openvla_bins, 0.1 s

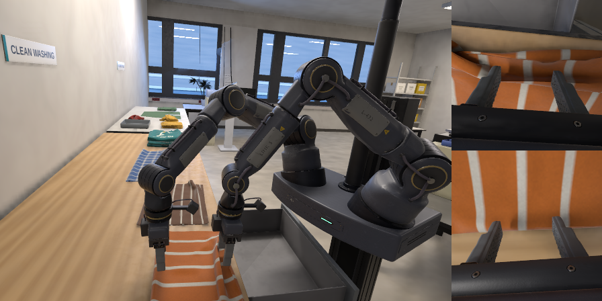R -172 284 675, -2 96 29, 21 29 -94, 61. L -4 287 708, -12 96 26, 21 28 -94, 62. Base. Camera 1318, 7 -96 -28

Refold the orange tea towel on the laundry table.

127 134 130 128 128 128 142 127 133 130 128 128 128 144 128 128 128
